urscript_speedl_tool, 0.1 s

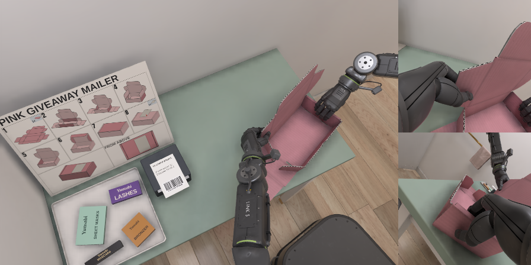R 418 922 475, -17 97 -17, -68 -24 -69, 4, tips 13 25 103, 17 42 104, 4 42 107, -11 44 102, -24 46 93. L 196 843 383, 69 50 53, 63 -5 -78, 0, tips 13 -33 104, 18 -43 106, 3 -44 105, -11 -42 102, -23 -41 92. Base. Camera 1738, 0 91 41, 100 0 0

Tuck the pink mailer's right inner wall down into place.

speedl(in_tool([0.000, 0.000, 0.000, 0.00, 0.00, 0.00]), a=5) # right
rq_move(255) # right
set_thumb([0.005, 0.032, -0.031]) # right
set_index([-0.004, -0.017, -0.016]) # right
set_middle([0.002, -0.011, -0.011]) # right
set_ring([0.000, 0.000, 0.000]) # right
set_little([0.000, 0.000, 0.000]) # right
speedl(in_tool([0.000, 0.000, 0.000, 0.00, 0.00, 0.00]), a=5) # left
rq_move(255) # left
set_thumb([0.000, 0.000, 0.000]) # left
set_index([0.000, 0.000, 0.000]) # left
set_middle([0.000, 0.000, 0.000]) # left
set_ring([0.000, 0.000, 0.000]) # left
set_little([0.000, 0.000, 0.000]) # left
set_base([0.000, 0.000, 0.00])
